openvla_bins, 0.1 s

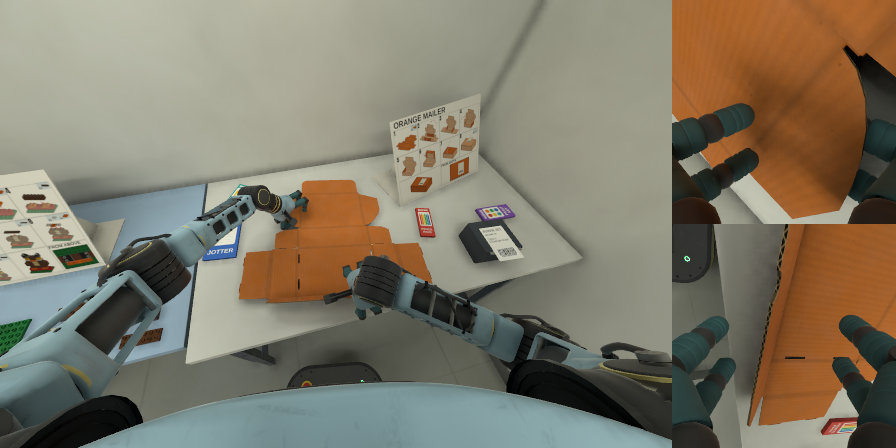R 59 170 573, -4 34 94, -31 -90 32, 79, tips 19 -48 131, 19 48 131, -19 48 131, -19 -48 131. L -134 -39 817, 41 15 90, -64 75 17, 36, tips 19 26 111, 19 -26 111, -19 -26 110, -19 26 111. Base. Head -4 54. Camera 652, 0 -59 -81

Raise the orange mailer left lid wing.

127 121 131 122 117 103 180 128 128 128 128 128 128 128 128 128 128 128 128 128 128 128 128 128 128 82 128 128 128 128 128 128 128 128 128 128 128 128 128 128 128 128 128
